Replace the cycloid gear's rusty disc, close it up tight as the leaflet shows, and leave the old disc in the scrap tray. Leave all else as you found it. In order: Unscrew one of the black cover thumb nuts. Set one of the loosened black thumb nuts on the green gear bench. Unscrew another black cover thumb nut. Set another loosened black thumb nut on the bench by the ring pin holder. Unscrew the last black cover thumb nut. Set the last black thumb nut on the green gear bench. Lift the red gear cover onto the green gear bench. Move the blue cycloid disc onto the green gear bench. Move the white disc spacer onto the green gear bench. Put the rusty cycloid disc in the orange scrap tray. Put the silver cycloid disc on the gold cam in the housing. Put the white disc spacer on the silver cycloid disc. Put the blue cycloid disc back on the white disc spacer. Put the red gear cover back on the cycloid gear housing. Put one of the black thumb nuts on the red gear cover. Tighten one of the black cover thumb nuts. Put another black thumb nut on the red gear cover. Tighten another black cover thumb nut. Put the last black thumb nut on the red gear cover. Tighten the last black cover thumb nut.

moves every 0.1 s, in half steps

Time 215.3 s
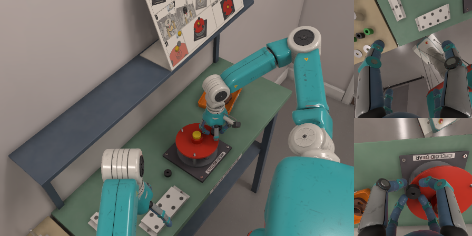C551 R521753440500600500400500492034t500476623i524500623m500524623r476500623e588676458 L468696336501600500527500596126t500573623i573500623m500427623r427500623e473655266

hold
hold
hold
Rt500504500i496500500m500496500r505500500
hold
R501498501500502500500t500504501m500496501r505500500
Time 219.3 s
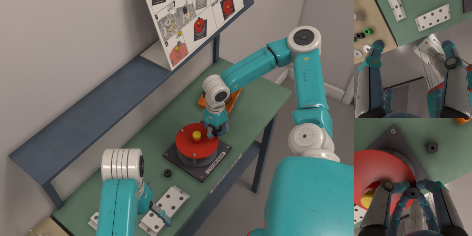C551 R521753441500600500588500453023t500482623i518500623m500519624r481500624e588676458 L468696337501600500527500596126t500573623i573500623m500427623r427500623e473655266

R501492499t500498500i502500500m500502500r498500500
R501486499t500497499i503500499m500503499r497500499
R500476497500498500500t500493500i507500499m500507499r493500499
R487460491500480500500t500493500i508500499m500507499
R472448481500458500500t500496501i506500500m500505500
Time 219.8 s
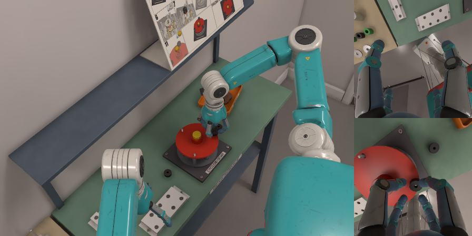C551 R519747439500600500593500462038t500474623i525500622m500525623r475500623e588675457 L468696336501600500527500596126t500573623i573500623m500427623r427500623e473655266

R447456464500436500500
R426470451500420500500
R416490444500412500500
R416506444500406500500t500499500e395532495
R419520444500402500500e399534488
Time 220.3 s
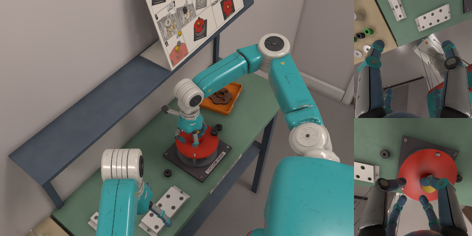C551 R497743425500600500591500541039t500474623i527500623m500527623r473500623e565682458 L468696336501600500527500596126t500573623i573500623m500427623r427500623e473655266

R422532447499402501500e407534482
R428548452499404501500e412544476
R436560457499408501500e426548472
R451574465499416501500e442550475
R464578474500426503500e458548479
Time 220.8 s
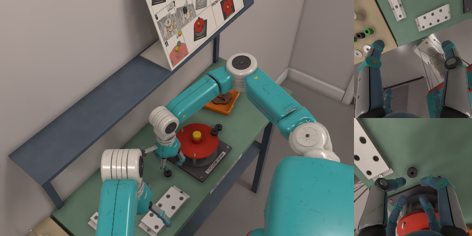C551 R480760413500600500529500596040t500473623i527500623m500527623r473500623e542694452 L468696336501600500527500596126t500573623i573500623m500427623r427500623e473655266

R482564487500446503500e474536485
R494544495500466500500
R501520499500484500500
hold
hold
hold
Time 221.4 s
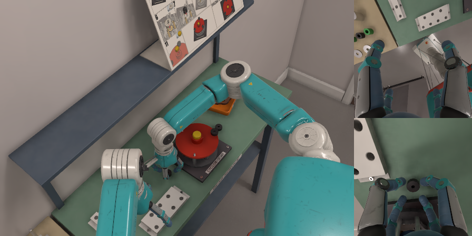C551 R478768412500600500506500600040t500473623i527500623m500527623r473500623e539700450 L468696336501600500527500596126t500573623i573500623m500427623r427500623e473655266

R500506500
R501514499499498501500
R501518499
R501518499
R501510499
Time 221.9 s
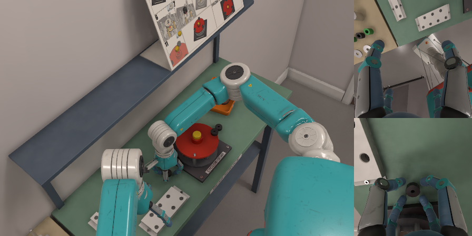C551 R478773412500600499506501600040t500473623i527500623m500527623r473500623e538702449 L468696336501600500527500596126t500573623i573500623m500427623r427500623e473655266

hold
hold
Rt500504500i497500500m500496500r503500500
Rt500505500i496500500m500495500r504500500
Rt500505500
Rt500505500i496500500m500495500r504500500
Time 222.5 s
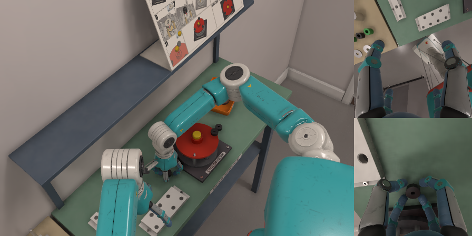C551 R478773412500600499506501600033t500477623i524500623m500523623r475500623e538702449 L468696336501600500527500596126t500573623i573500623m500427623r427500623e473655266

Rt500505500i496500500m500495500r504500500
Rt500505500m500495500r504500500
Rt500505500i496500501m500495500r504500501
Rt500500499i496500501m500500499r504500501
Rt500500499i496500500m500500499r505500500
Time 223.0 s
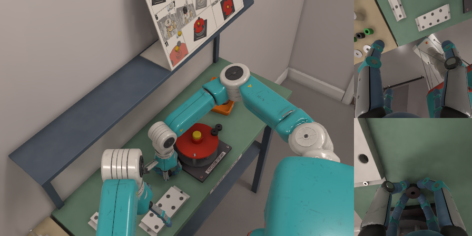C551 R478773412500600499506501600025t500481624i519500624m500520624r481500624e538702449 L468696336501600500527500596126t500573623i573500623m500427623r427500623e473655266

Rt500503499i498500499m500497499r502500499
Rt500510496i490500495m500488495r510500495
Rt500515493i482500490m500480490r518500490
Rt500518491i477500487m500475487r523500487
R503494500
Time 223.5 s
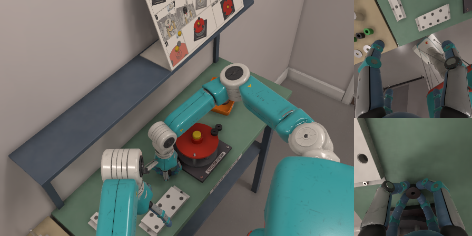C551 R478773412500600499506501600021t500483623i517500623m500518623r482500623e538702449 L468696336501600500527500596126t500573623i573500623m500427623r427500623e473655266

R503488500501496501500
R503470500501476501500
R506452500500450500500m500476487
R516438500500422500500
R524432500500404500500
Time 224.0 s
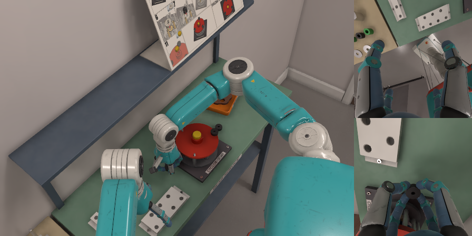C551 R480762412499600500461500592021t500484623i517500622m500518623r482500623e540697451 L468696336501600500527500596126t500573623i573500623m500427623r427500623e473655266

R534436504500396500500
R540444506500394500500
R547452510500392500500
R553460512500392500500
R561468516500394500500e556470518
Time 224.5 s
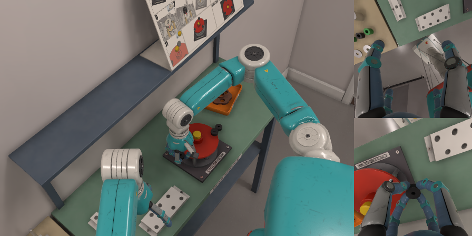C551 R492749415499600500401499515021t500484623i517500622m500518623r482500623e551689455 L468696336501600500527500596126t500573623i573500623m500427623r427500623e473655266

R565478517501402499500e561470516
R552492514501424499500
R536504510499448499500
R519506506499472499500
hold
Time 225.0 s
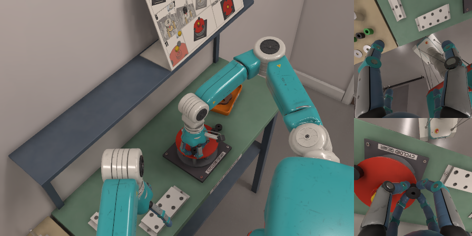C551 R503749418500600500407500463021t500484623i517500622m500518623r482500623e562685458 L468696337501600500527500596126t500573623i573500623m500427623r427500623e473656266

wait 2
R500496500
hold
R500500500
R500504500
R503506500
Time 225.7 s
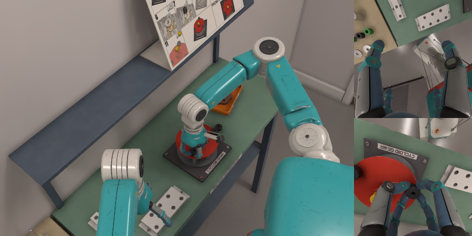C551 R502749418500600500407500463021t500484623i517500622m500518623r482500623e562685458 L468696336501600500527500596126t500573623i573500623m500427623r427500623e473656266

R503506500
R503508500
R503510500
hold
R501500499
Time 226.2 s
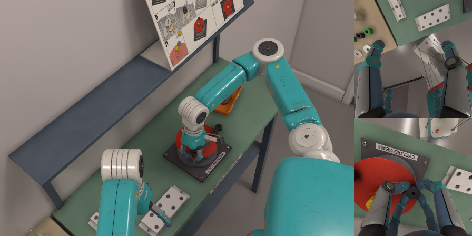C551 R502752418500600500407500463021t500484623i517500622m500518623r483500623e562686458 L468696336501600500527500596126t500573623i573500623m500427623r427500623e473656266

hold
hold
R500498500500502500500
R500498500500506500500
R501498499501516501500
R501498499501532501500
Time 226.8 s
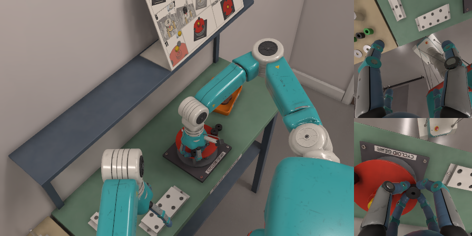C551 R502752418500600501404500472021t500484623i517500622m500518623r483500623e562686458 L468696336501600500527500596126t500573623i573500623m500427623r427500623e473656266

R500498500500562500500
R500498500500590500500
R501498499500602500500
R501498499500604500500
R500498500500604500500e500492500
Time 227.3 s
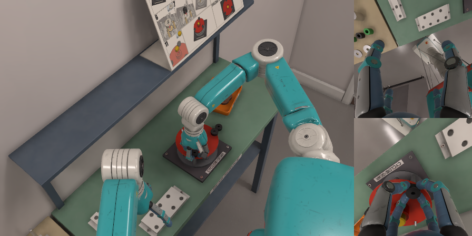C551 R502752418500600500417500556021t500483623i517500622m500518623r483500623e562687458 L468696336501600500527500596126t500573623i573500623m500427623r427500623e473656266

R500498500500606500500
R500498500501606501500
R500500500501604501500
R500498500500604500500
R500498500500606500500
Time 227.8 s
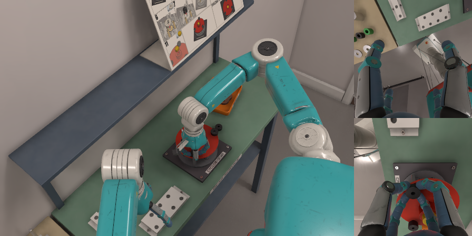C551 R502752418500600500501500600021t500483623i517500622m500518623r482500623e561686458 L468696336501600500527500596126t500573623i573500623m500427623r427500623e473655266

R500500500500606500500
R501498501501606501500
R501498501500606500500e499496499
R501500501500604500500
R501500501500604500500
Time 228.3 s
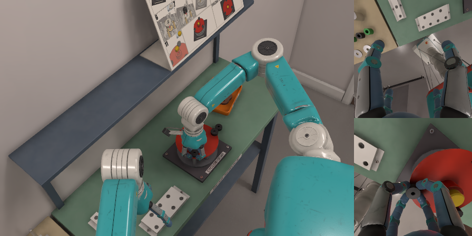C551 R502752418500600500585500553021t500484623i517500622m500518623r482500623e561686458 L468696336501600500527500596126t500573623i573500623m500427623r427500623e473655266

R501498501500604500500
R501498501501606499500
R501498501501606499500e500496500
R501498501501604501500
R501498501501604501500
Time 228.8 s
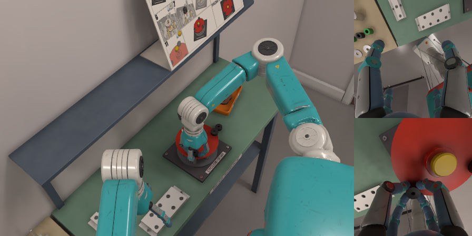C551 R502752418499600500591501458021t500484623i517500622m500518623r482500623e562686458 L468696336501600500527500596126t500573623i573500623m500427623r427500623e473655266

R501498501500606500500
R503498500500606500500i479501489r522501488
R503498500500606500500e497492497
R503500500500604500500
R503498500500604500500
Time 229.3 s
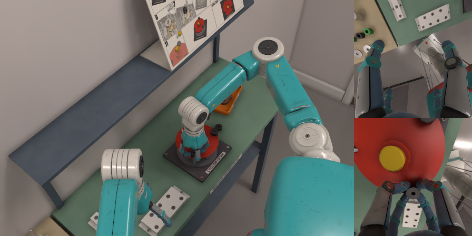C551 R502752418499600500513501401021t500484623i517500623m500518623r483500623e562685458 L468696336501600500527500596126t500573623i573500623m500427623r427500623e473655266

R503498500500604500500
R503500500500606500500
R503498500500598500500
R501498499499560499500
hold
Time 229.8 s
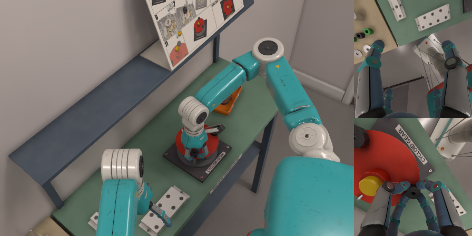C551 R502752418500600500441500419021t500484623i517500623m500518623r483500623e562686458 L468696336501600500527500596126t500573623i573500623m500427623r427500623e473655266

R501498501500504500500
hold
Rt500516491i479501488r521501488
Rt500512494i483501492m500481491r517501492
R501500499500498500500t500504499i494500498m500493498r506500498
R501500499500494500500t500499500i501500500m500501500r499500500
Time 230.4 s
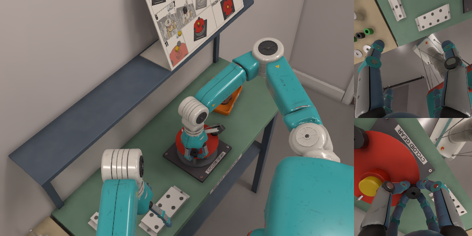C551 R502752418500600500441500419022t500483624i518500623m500519624r482500623e562686458 L468696336501600500527500596126t500573623i573500623m500427623r427500623e473655266

R501500501500484500500t500498500i502500500m500502500r498500500
R501500501500468500500t500497499i503500499m500503499r497500499
R501498499500436500500t500496500i504500500m500504500r496500500
R501498499500408500500t500495500i505500500m500504499r495500500e500494500
R501498499499396501500i503500500r497500500
